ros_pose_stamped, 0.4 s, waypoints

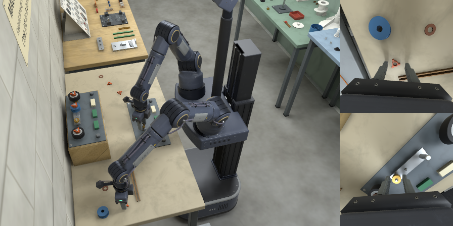R 390 37 41, 0 0 -100, -63 -78 0, 34. L 553 445 28, 0 0 -100, -28 -96 0, 48. Camera 551 1184 1304, -18 -68 -71, -97 26 0
right_pose: {position: {x: 0.3898, y: 0.0372, z: 0.0411}, orientation: {x: 0.943, y: -0.332, z: 0.000, w: 0.000}}
right_gripper: {position: 0.0337}
left_pose: {position: {x: 0.5525, y: 0.4448, z: 0.0280}, orientation: {x: 0.990, y: -0.139, z: -0.001, w: 0.002}}
left_gripper: {position: 0.0479}

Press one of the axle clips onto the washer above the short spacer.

right_pose: {position: {x: 0.3900, y: 0.0373, z: 0.0410}, orientation: {x: 0.943, y: -0.332, z: 0.000, w: 0.001}}
left_pose: {position: {x: 0.5523, y: 0.4453, z: 0.0137}, orientation: {x: 0.990, y: -0.139, z: 0.000, w: 0.002}}
